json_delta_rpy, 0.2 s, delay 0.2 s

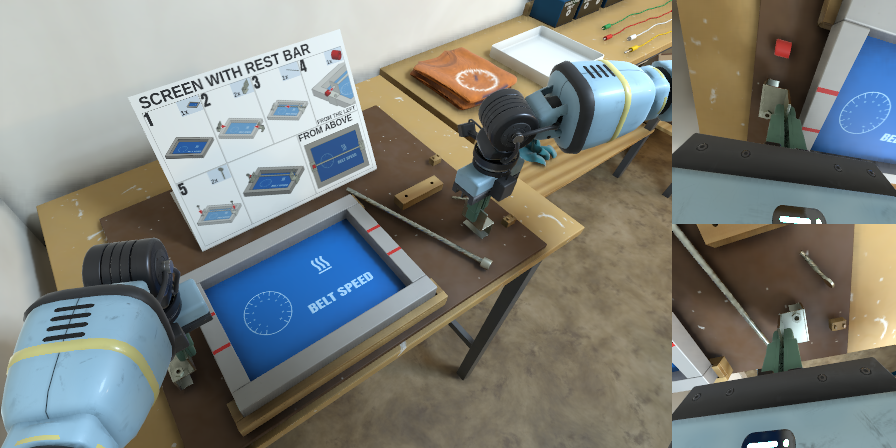R 507 -153 938, 0 0 -100, 0 -100 0, 3. L 552 396 937, 0 0 -100, 0 -100 0, 3. Base. Camera 209 339 1532, 54 -34 -77, -55 -84 -2

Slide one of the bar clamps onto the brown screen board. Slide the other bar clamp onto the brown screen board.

{"right": {"position": {"x": 0.5, "y": 0.0, "z": -2.1}, "grip": 0.00}, "left": {"position": {"x": 0.1, "y": -0.9, "z": -1.4}, "grip": 0.00}}
